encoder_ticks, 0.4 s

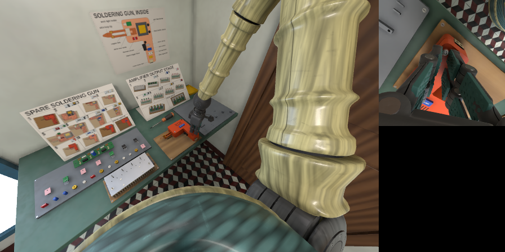R joints 147 19 -2 132 -46 -12 -4, 562 -292 872, 11 8 -99, -59 80 0, 12. Torso joints 605. Base. Head -27 47. Camera 122 -36 1454, 61 -30 -73, -45 -89 0
3720,2259,2023,3545,1521,1913,2002,12,605,0,0,2048,1746,2582

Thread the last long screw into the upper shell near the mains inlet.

3721,2286,2034,3545,1492,1897,1955,23,605,0,0,2048,1748,2581
